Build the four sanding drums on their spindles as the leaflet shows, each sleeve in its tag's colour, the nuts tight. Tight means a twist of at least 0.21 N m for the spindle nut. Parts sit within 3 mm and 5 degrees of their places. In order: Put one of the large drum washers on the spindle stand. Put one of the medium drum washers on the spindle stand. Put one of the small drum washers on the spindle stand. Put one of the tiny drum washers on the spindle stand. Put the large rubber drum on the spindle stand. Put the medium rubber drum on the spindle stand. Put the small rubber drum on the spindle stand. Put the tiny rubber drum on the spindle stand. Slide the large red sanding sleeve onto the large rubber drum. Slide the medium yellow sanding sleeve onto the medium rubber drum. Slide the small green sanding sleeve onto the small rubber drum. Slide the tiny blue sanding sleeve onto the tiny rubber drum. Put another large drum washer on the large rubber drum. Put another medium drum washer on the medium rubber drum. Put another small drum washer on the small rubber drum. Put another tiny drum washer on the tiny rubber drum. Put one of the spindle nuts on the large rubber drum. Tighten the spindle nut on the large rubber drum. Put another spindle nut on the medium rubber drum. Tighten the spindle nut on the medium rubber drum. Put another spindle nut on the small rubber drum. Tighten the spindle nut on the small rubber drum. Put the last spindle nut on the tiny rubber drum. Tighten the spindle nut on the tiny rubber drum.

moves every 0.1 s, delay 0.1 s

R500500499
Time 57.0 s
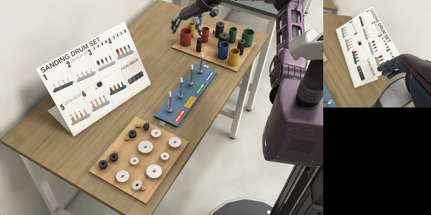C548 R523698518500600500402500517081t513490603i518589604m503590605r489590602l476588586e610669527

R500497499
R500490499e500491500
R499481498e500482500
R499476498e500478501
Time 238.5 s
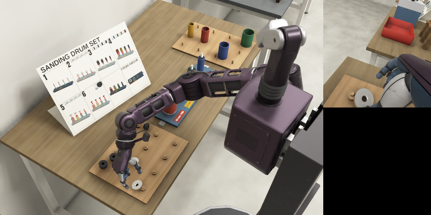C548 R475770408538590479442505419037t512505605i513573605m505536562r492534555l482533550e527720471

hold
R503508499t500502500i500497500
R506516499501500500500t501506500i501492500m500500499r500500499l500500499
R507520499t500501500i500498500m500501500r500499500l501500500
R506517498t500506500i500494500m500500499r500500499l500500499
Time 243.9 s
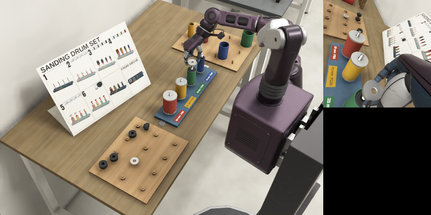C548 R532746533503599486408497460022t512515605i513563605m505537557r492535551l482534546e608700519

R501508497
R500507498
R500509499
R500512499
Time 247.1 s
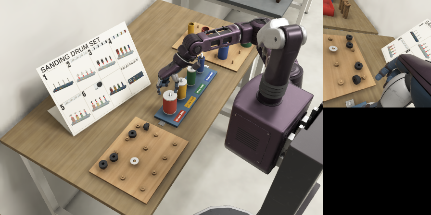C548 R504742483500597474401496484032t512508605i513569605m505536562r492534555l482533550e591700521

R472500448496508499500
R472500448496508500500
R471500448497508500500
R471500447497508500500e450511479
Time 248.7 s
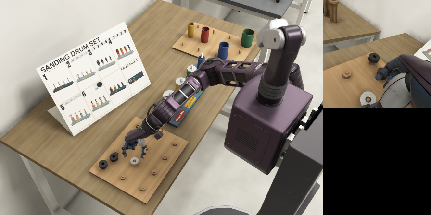C548 R475768432494593463401498511032t512508605i513569605m505536562r492534555l482533550e547726495

R500509499
R500518499t501505500i500495500
R500522499t501503500i500498500
R500518500t500504500i500496500
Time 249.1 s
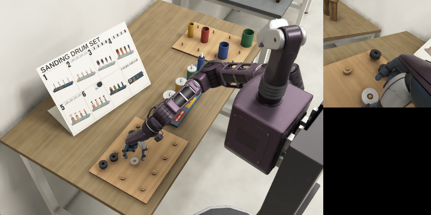C548 R475773432494593463401498511029t513510605i513567605m505536562r492534555l482533550e548728494

R501512499t500500499i500501500
hold
Rt500499500
hold
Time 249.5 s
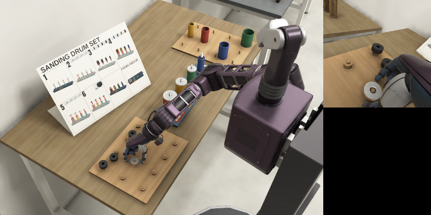C548 R475777432494593463401498511028t513511604i513567605m505536562r492534555l482533550e549730493

hold
Rt500511500i500489500
R499499499t500505500i500495500
Rt500504500
Rt500504500i500496500
hold
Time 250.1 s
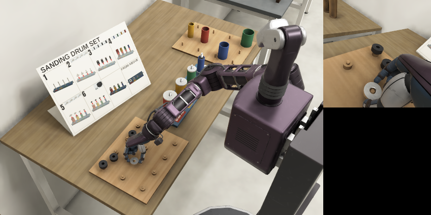C548 R475777432494593463401498511020t513517605i513562605m505536562r492534555l482533550e549730493

Rt500505500
Rt500503499i500496499
Rt501508498i501492498m500500498r500500498l500500498
Rt501510497i501489497m500500497
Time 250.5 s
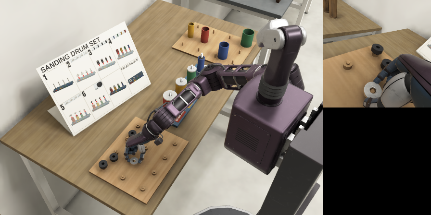C548 R475777432494593463401498511016t513519605i513559606m505536562r492534555l482533550e549730493

Rr500500497l501500498
Rt501511498i501489498m500500497l501501498
Rm500500497r500500498
Rr500500498l500500498
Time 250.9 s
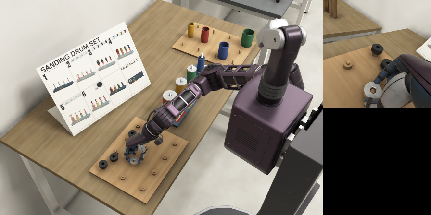C548 R475777432494593463401498511015t513520604i513558605m505536558r492534552l483533547e549730493

Ri501489497m500500497r500500498l500500498
hold
Rm500500498r500500498l500500498
R500496500
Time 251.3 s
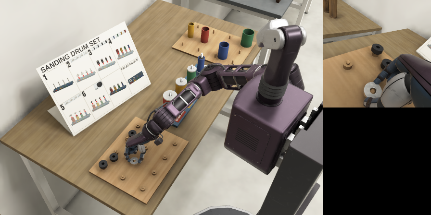C548 R475777432494593463401498511015t513520605i512558605m505537555r492534550l482534545e549730493

R500489500t500511497m500501498r500501498l500501498
R501476500
R501462500e494479510
R502451503e493471514
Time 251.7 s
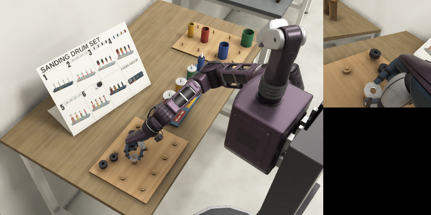C548 R475772432494593463401498511015t512520604i512558605m505537553r492534548l482534543e549728494

R504447507r499501499l500501500e496468517
R509450515e504470520
R515455524e514470525
R520466534e526475529
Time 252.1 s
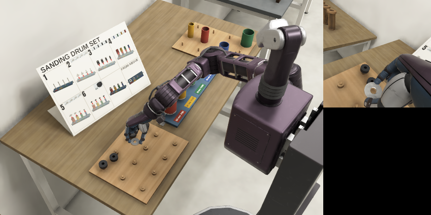C548 R477750437493593464401497511015t512520604i512558605m505537553r491535547l482535543e548717500

R524479542499501500500e537481530
R527491546
R528497548500501500500
R528499548
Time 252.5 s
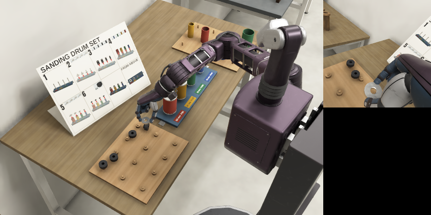C548 R487742454493593463401497512015t512520604i512558605m505537553r491535547l482535543e561708512

R528500548500501499500
R527500548
R527500548500501500500
R527500548500501500500
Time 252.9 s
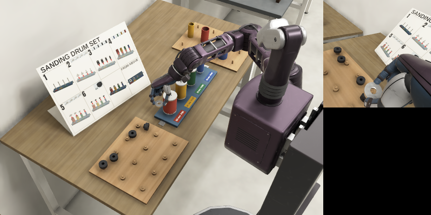C548 R499742474492593463401497513015t512520604i512558605m505537553r491535547l482535543e582705519

R527500548e544486503
R527500548501501499500
R527500548
R528500548500501500500
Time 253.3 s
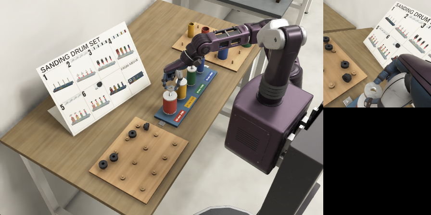C548 R509742492492593463401497515015t512520604i512558605m505537553r491535547l482535543e600700520

R528500548500501500500
R527500548500501500500
R527500548500501499500
R527499548
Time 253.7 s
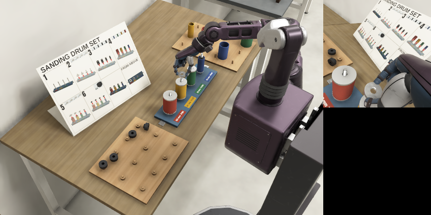C548 R520742511491593463401497516015t512520604i512558605m505537553r491535547l482535543e613698518

R528500548501501500500
R527500548501501500500
R527500548e503497499
R526500546500501500500
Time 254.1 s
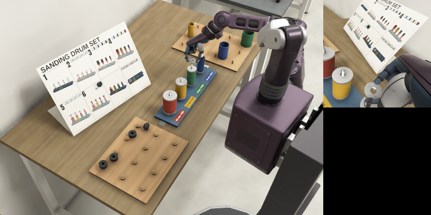C548 R533742534491593463402497518015t512520604i512558605m505537553r491535547l482535543e618698517

R526502545
R522507537501501499500
R514512525501501499500
R507511513
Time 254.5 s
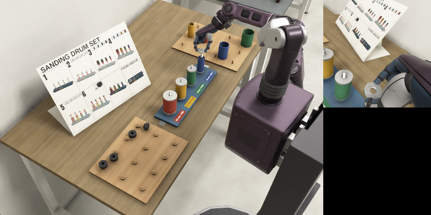C548 R543744551490593463402497519015t512520604i512558605m505537553r491535547l482535543e616698517

R502506504
R500501500
hold
hold
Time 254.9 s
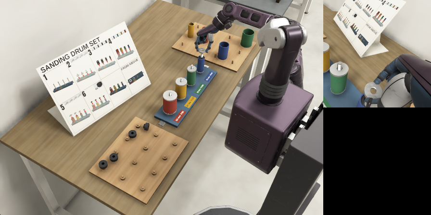C548 R544747553490593464402497519015t512520604i512558605m505537553r491535547l482535543e615700518

R500503498
R500507498
R500508498
R500508498
R500509498
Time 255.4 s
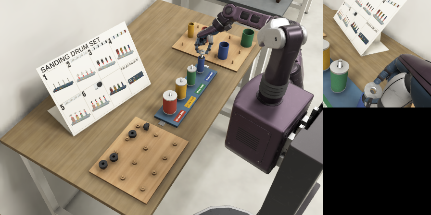C548 R544749553490593464402497519015t512520604i512558605m505537553r491535547l482535543e615701517

R500512498
R500512499
R500509499
R500504499
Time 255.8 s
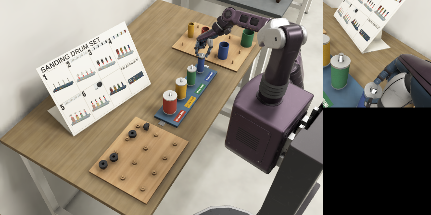C548 R544754553490593464402497519015t512520604i512558605m505537553r491535547l482535543e614702517

hold
R500500498
hold
hold
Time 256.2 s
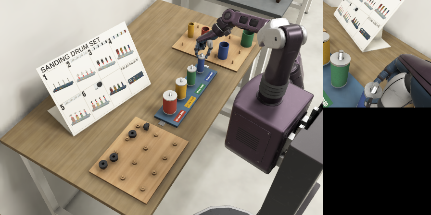C548 R544755553490593464402497519015t512520604i512558605m505537553r491535547l482535543e614703517

hold
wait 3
Rt501505499i501494499
Rt501500500i500499500
Rt500498500i500502500
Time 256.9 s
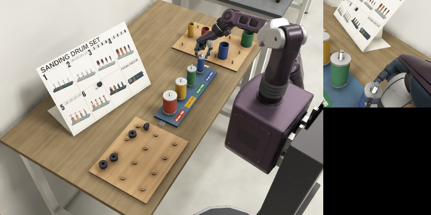C548 R544755553490593464402497519016t512520604i512558605m505537553r491535547l482535543e614703517

Rt500496500i500504500
Rt500493500i500507500m500499502r500500501l500500501
Rt500495500m500500505r501498503l501498504
Rm500499506r500499505l500499503
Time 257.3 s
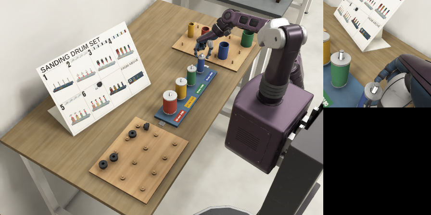C548 R544755553490593464402497519023t512515604i512564606m505537554r491535548l481535543e614703517

Ri501501500m500499506r500499503l501498504
R500493499t501500500m500500505r500500502l500500503
R500483499r500501503
R500472498l500500501
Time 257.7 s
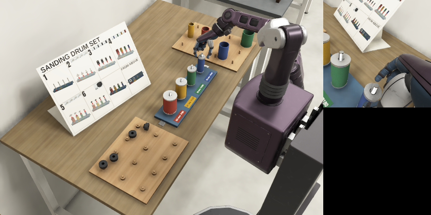C548 R544753553490593464402497520026t512513604i513566606m505536561r492534552l482533548e614703517

R499463498r500500502l500500501
R500463498r500500501
R500471499e502488501
R499482499r500499501
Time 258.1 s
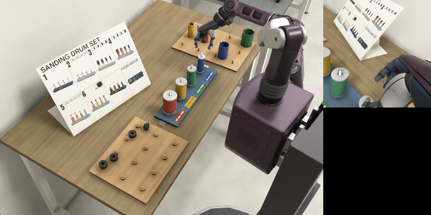C548 R544740553490593464402497520026t513513604i513566606m505537562r492535554l482534549e616698517

R499492499
hold
R500499499
hold
B499500500
B490499499
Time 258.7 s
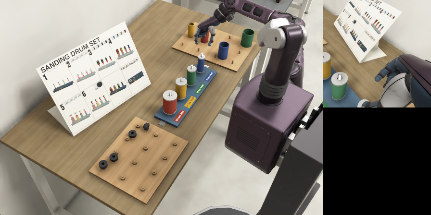C548 R544737553490593464402497519026t513513604i513566606m505537562r492534555l482534549e616696518

B475498497
B459497495
B451497494
B450497494
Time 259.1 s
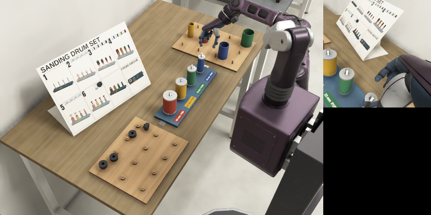C548 R551737549490593464402498520026t513513604i513566606m505537562r492534555l482534549e624696512

B460497495
B475498497
hold
hold
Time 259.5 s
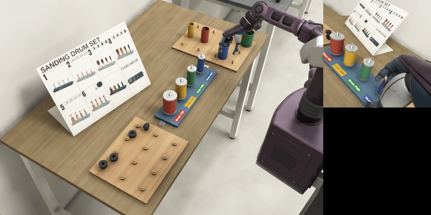C548 R569736537489593464402497522026t513513604i513566606m505537562r492534555l482534549e639696501

hold
hold
hold
hold
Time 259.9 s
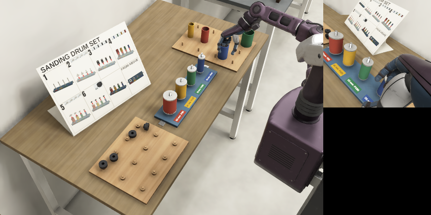C548 R567737539490593464402498521026t513513604i513566606m505537562r492534555l482534549e639696501

hold
hold
R492499492502496501500t500498500i500501500
R484499485505492503500
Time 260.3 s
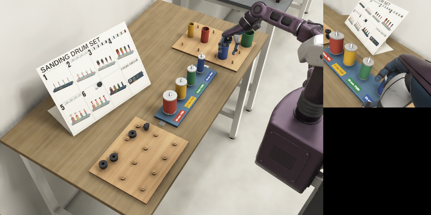C548 R567737538490593464402497522026t513513604i513566606m505537562r492534555l482534549e639696501

R475499478508488504500
R470500473509486505500
R468500471509484506500
R468499471510484506500
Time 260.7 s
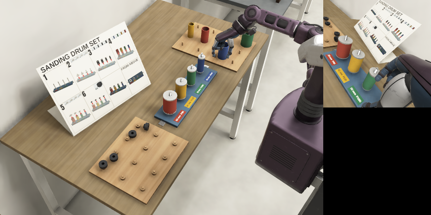C548 R559737531490595471401491506028t513511604i513567606m505537562r492534555l482534549e637697502

R468499472510484506500
R468499471510484506500
R467499471509484506500e483502503
R468499471509485506500
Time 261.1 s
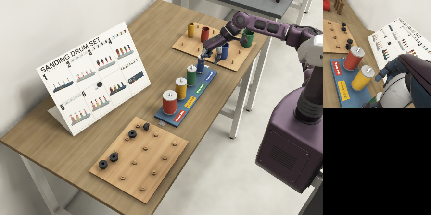C548 R545737520487598482403484482028t513511604i513567606m505537562r492534555l482534549e631699503

R468499471510484506500
R469500471510484506500
R469500472510484506500
R468500472510484506500
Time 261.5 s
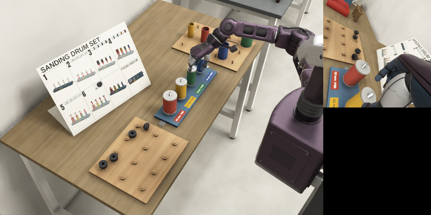C548 R532737509482598492411481458028t513511604i513567606m505537562r492534555l482534549e622701504

R468499471510484506500
R469499471510485506500e473502499
R469499471510485506500e472501498
R469500471510484505500e469500497
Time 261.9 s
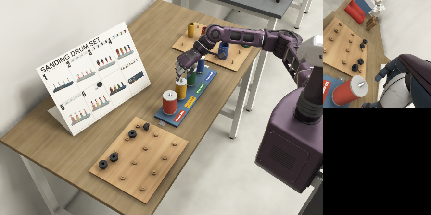C548 R519737499475597501424481437028t513511604i513567606m505537562r492534555l482534549e611703504

R469500472510484505500
R469500472510484506500
R469499472510484506500
R470500472509484506500
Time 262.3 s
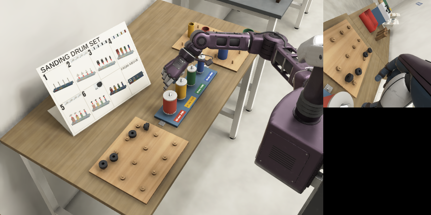C548 R506737488467594508442486420028t513511604i513567606m505537562r492534555l482534549e597703503

R473501475510485506500
R478504479510485506500
R482506483510485506500
R484511484508486505500
